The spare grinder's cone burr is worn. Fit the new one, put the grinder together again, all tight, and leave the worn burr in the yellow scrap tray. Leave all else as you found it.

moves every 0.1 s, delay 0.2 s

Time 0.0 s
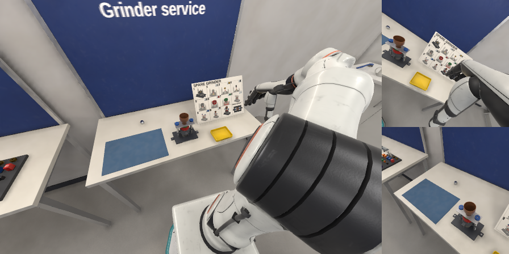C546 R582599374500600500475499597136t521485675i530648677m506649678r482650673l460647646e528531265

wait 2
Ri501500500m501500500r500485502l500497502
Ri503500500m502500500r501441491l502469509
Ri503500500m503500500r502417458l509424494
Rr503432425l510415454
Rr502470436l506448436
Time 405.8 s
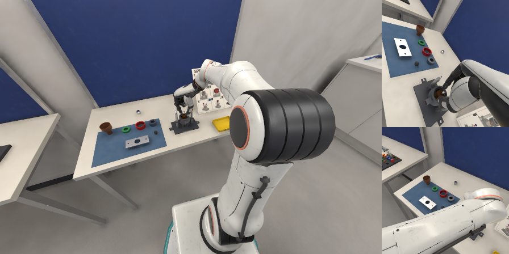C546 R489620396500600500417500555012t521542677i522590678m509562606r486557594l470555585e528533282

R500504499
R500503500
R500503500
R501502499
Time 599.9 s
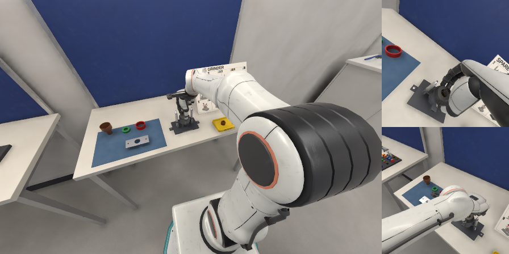C546 R488622397500600500465499594044t520528677i533593678m509594679r486561579l469559572e529532271

Rt501494500i500513500r500497509l500499506
R501499499t501499499m500507499r500499506l501497509
Rt500503499r500500504
Rt500503500r500500503l500500504
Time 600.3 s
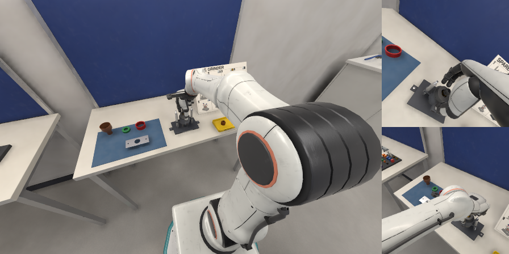C546 R488623397500600500465500594065t521521677i533607679m509608679r486557586l469558576e529532271

Rl501500503
Rr500500503
Rr500500503
Rr500500503
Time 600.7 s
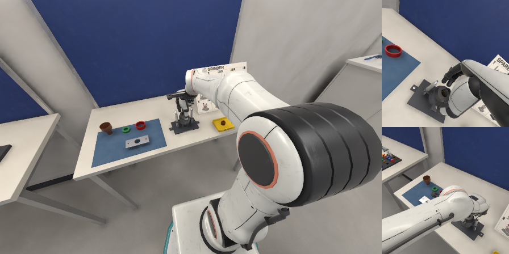C546 R488623397500600500465499594063t521524677i534608678m509608678r486557590l469556583e529532271

hold
R501498500
R500493500
R500486500
R500476499
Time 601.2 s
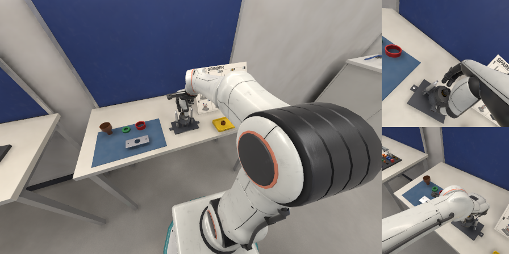C546 R488622397500600500465499594063t521524677i534608678m509608678r486557593l470556584e529532271

R499469499
R497464498
R492465498t500499500m500501500
R481476498
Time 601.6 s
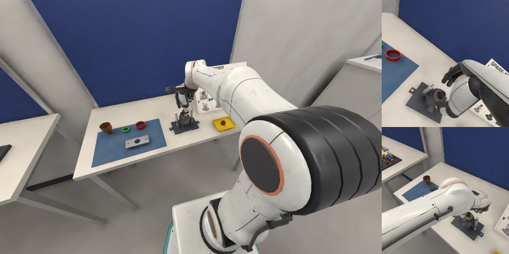C546 R488615397500600501465499594063t521524677i534608678m509608678r486557593l470556584e529532269

R470492498i500502500m500502500
R463501498t500499500
R461503498t500498500
R461504498500500501500m500501500
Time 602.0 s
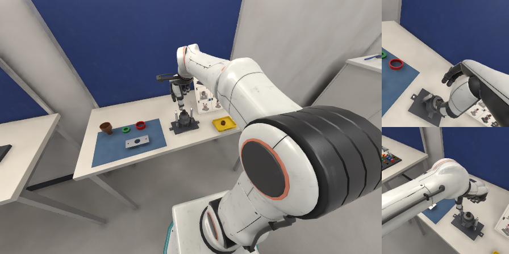C546 R480603396500600501465499594064t521524677i534609678m509610678r486557593l470556584e529532269

R461504497t500498500i500502500m500502500
R461504497
R461504497t500498500i500502500
R461504497m500501500
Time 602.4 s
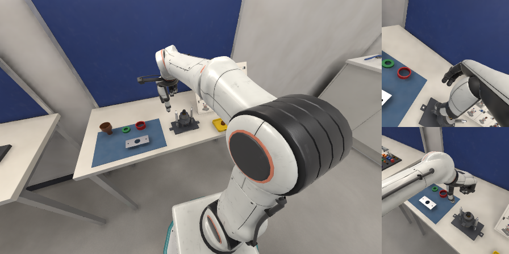C546 R463605396500600500465500594068t521522677i534611678m509611678r486557593l470556584e526532275

R462503496t500498500i500502500m500502500
R462503496m500501500
R462504497t500498500m500501500
R465510499t500499500m500501500
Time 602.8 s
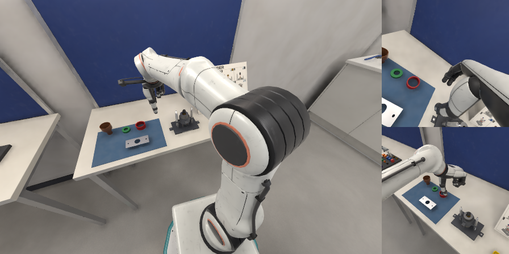C546 R445607394500600500465500594071t521520677i534613678m509613678r486557593l470556584e521533281

R467516499t500499500i500501500
R471523498
R474528498
R480533499
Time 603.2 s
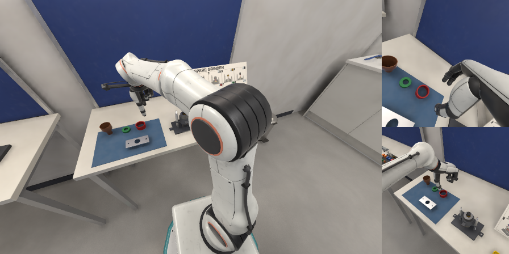C546 R429612394500600500465500594074t521519677i534614678m509614678r486557593l470556584e513536287

R485534499
R493532499
R499526499
R502519499
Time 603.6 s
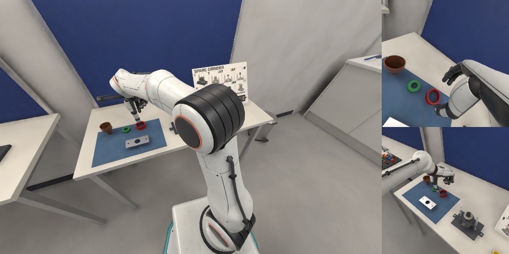C546 R419626393500600500465500594075t521518677i534615678m509615678r486557593l470556584e506539292

R502512499
R502505499
hold
hold
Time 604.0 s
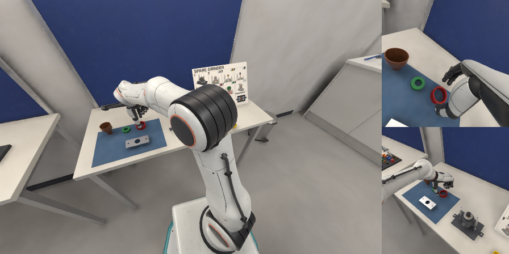C546 R419635393500600500465500594075t521518677i534615678m509615678r486557593l470556584e505540293

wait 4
R502498500
hold
hold
hold
R501500499
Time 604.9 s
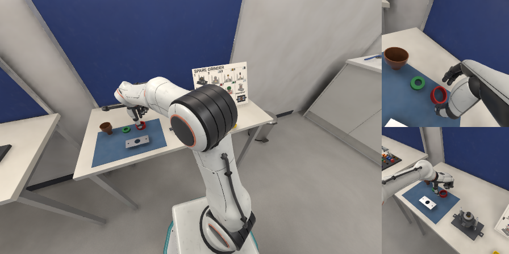C546 R419635393499600500465500594075t521518677i534615678m509615678r486557593l470556584e505539293

R502502499
R502505499
R502506499i500499500
R502508499
R502508500
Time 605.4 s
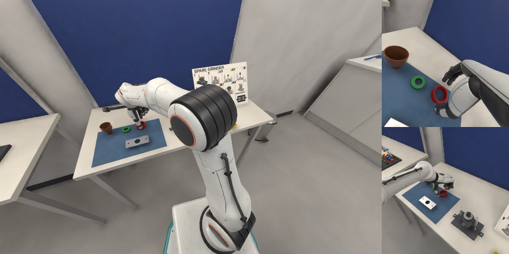C546 R419637393500600500465500594075t521518677i534615678m509615678r486557593l470556584e505540294

R501508500
R501506499t500501500
R501504499m500499500
R501502499
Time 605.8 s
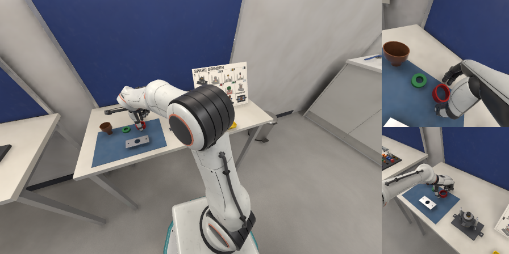C546 R419640393500600500465500594074t521518677i534614678m509615678r486557593l470556584e504540294

hold
R502500499
hold
hold
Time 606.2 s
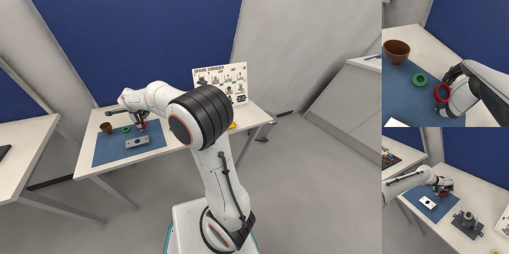C546 R419642393499600500465500594073t521519677i534614678m509614678r486557593l470556584e503540295

Rt500503500i500497500m500497500
Rt500505500i500495500m500495500
Ri500494500m500495500
Rt500504500i500494500m500495500
Rt500504500i500494500m500495500
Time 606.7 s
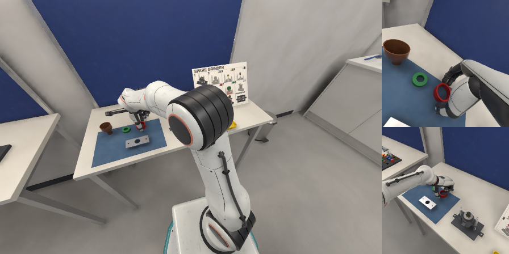C546 R419642393499600500465500594068t521522677i534611678m509611678r486557593l470556584e504540295

Rt500504500i500494500m500495500
Rt500504500i500494500m500495500
Rt500504500i500493500m500495500
Rt500499500i500499499m500495500
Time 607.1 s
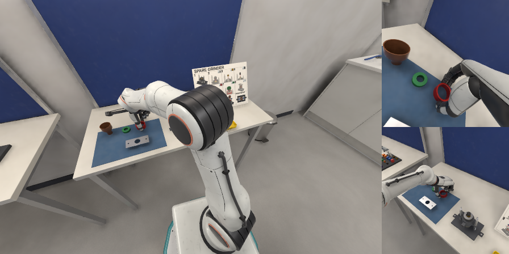C546 R419642393499600500465500594056t521526677i534603678m509604678r486557593l470556584e504540295

Rt500502500i500497499m501500500
Rt501510499i499494499m500498499r500500499l500500499
Rt501518497i499491499m500495498r500500496l500500496
Rt502522496i499489498m499492498l501500496
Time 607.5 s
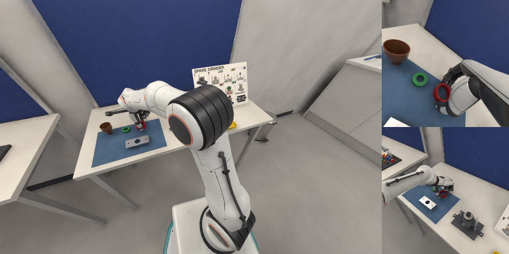C546 R419642393499600500465500594054t521526677i534601678m509600678r486557593l470556584e504540295

R501498500t502520496r500500496l501501496
R501493500t502520496i499487497m500491497r500500496l501501496
R501487500r500500496
R501479499i498487497r500501496l500501497
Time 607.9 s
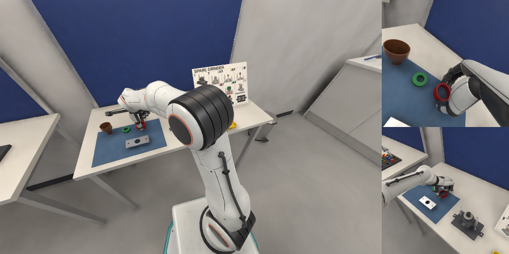C546 R419642393499600500465500594050t521529677i534600679m509600678r486557589l470556580e504540295

R502473499r500501496l500501497
R504469499
R506469500m499492498r499501497l500501497
R509469500
